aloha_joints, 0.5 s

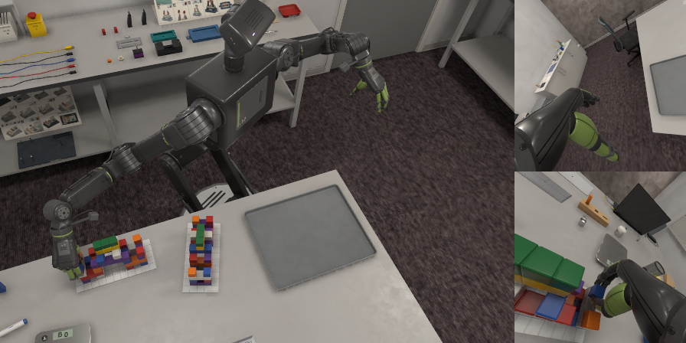R joints -44 20 93 80 69 -72 -46, -61 -697 102, 0 0 -100, 76 -66 1, 19, tips 15 31 124, 23 66 125, 6 65 125, -10 42 56, -22 42 51. L joints 19 72 13 134 73 -98 38, 366 344 367, 0 0 -100, -100 0 0, 96, tips 15 12 123, 21 -106 124, 4 -106 125, -13 -107 122, -28 -104 102. Torso joints 446. Base. Camera 700 -839 1469, -33 49 -81, 79 61 6
[0.337, 1.249, 0.219, 2.332, 1.278, -1.706, 0.657, 1.00, 0.015, 0.012, 0.123, 0.021, -0.106, 0.124, 0.004, -0.106, 0.125, -0.013, -0.107, 0.122, -0.028, -0.104, 0.102, -0.761, 0.354, 1.620, 1.395, 1.212, -1.264, -0.803, 0.20, 0.015, 0.031, 0.124, 0.023, 0.066, 0.125, 0.006, 0.065, 0.125, -0.010, 0.042, 0.056, -0.022, 0.042, 0.051, 0.446, 0.000, 0.000, 0.000]

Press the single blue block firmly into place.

[0.337, 1.249, 0.218, 2.332, 1.278, -1.706, 0.657, 1.00, 0.015, 0.012, 0.123, 0.021, -0.106, 0.124, 0.004, -0.106, 0.125, -0.013, -0.107, 0.122, -0.028, -0.104, 0.102, -0.734, 0.309, 1.651, 1.413, 1.253, -1.230, -0.867, 0.04, 0.017, 0.059, 0.112, 0.022, 0.051, 0.120, 0.005, 0.052, 0.119, -0.010, 0.043, 0.055, -0.022, 0.042, 0.051, 0.446, 0.000, 0.000, 0.000]
